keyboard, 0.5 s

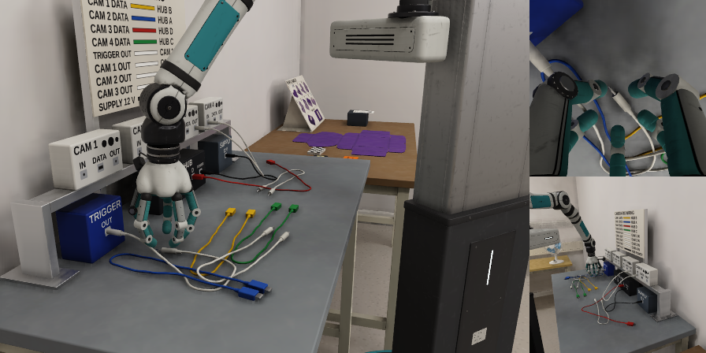R -194 361 815, -5 100 1, 97 5 -22, 49, tips 0 -33 147, 31 -10 146, 19 27 147, -19 27 146, -31 -10 146. Base. Camera 401, 0 29 96, 100 0 0

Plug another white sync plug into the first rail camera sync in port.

> d9 f21 s3 q1 x13 thumb 0 7 0 index -5 1 0 middle -4 -7 1 ring 4 -5 0 little 5 2 0
